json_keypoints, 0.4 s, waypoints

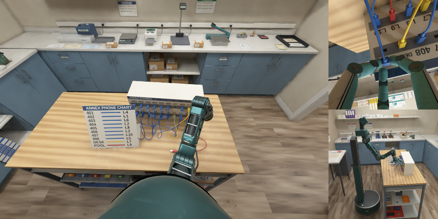R 617 -215 204, 74 -5 -67, 53 65 55, 14, tips 0 -9 153, 18 10 155, -14 8 152. Base. Head 0 50. Camera 107 0 808, 64 0 -77, 0 -100 0
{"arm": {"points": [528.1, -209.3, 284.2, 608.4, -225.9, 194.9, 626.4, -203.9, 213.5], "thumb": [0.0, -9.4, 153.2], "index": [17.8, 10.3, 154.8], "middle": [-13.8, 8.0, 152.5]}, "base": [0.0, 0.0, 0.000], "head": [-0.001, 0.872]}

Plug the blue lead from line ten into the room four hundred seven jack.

{"arm": {"points": [529.0, -209.1, 287.8, 612.2, -221.4, 201.6, 623.0, -208.4, 212.6], "thumb": [0.0, -3.1, 150.2], "index": [4.8, 2.9, 149.0], "middle": [-13.8, 7.7, 152.2]}, "base": [0.1, 0.0, 0.000]}
